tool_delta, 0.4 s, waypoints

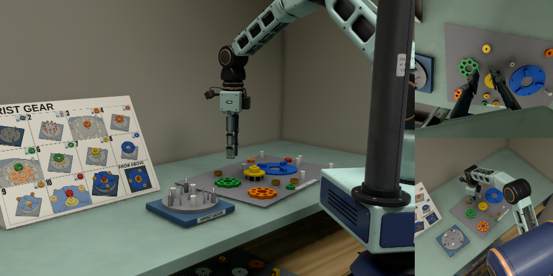R 76 287 1259, 0 100 -1, 28 1 96, 30. Base. Camera 386, 0 19 98, 100 0 0

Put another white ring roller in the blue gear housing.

R482586526500500497499 B500500500
